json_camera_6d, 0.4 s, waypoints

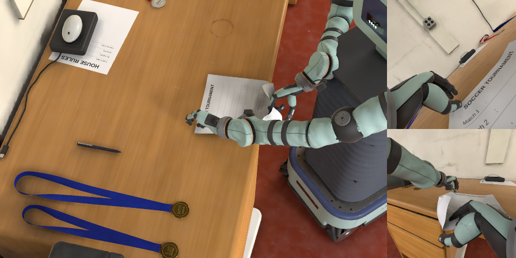R 259 -33 1707, -15 95 26, -98 -18 10, 20, tips 13 17 105, 12 64 105, 5 36 62. L 7 -19 1716, -40 19 89, 82 51 26, 12, tips 13 -27 104, 18 -51 105, 3 -52 105. Camera 2253, -6 -49 -87
{"right": {"position": [0.259, -0.033, 1.707], "rotation": [-0.142, 0.243, -0.959, -0.979, -0.179, 0.100], "gripper": 0.020, "thumb": [0.013, 0.017, 0.105], "index": [0.012, 0.064, 0.105], "middle": [0.005, 0.036, 0.062]}, "left": {"position": [0.007, -0.019, 1.716], "rotation": [0.403, -0.840, 0.364, 0.821, 0.507, 0.262], "gripper": 0.012, "thumb": [0.013, -0.027, 0.104], "index": [0.018, -0.051, 0.105], "middle": [0.003, -0.052, 0.105]}}

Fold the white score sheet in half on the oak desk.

{"right": {"position": [0.266, -0.033, 1.705], "rotation": [-0.141, 0.244, -0.960, -0.979, -0.178, 0.099], "gripper": 0.019, "thumb": [0.012, 0.016, 0.105], "index": [0.012, 0.061, 0.105], "middle": [0.005, 0.036, 0.063]}, "left": {"position": [0.007, -0.019, 1.716], "rotation": [0.403, -0.840, 0.364, 0.821, 0.507, 0.262], "gripper": 0.013, "thumb": [0.013, -0.026, 0.105], "index": [0.018, -0.051, 0.105], "middle": [0.003, -0.052, 0.105]}}
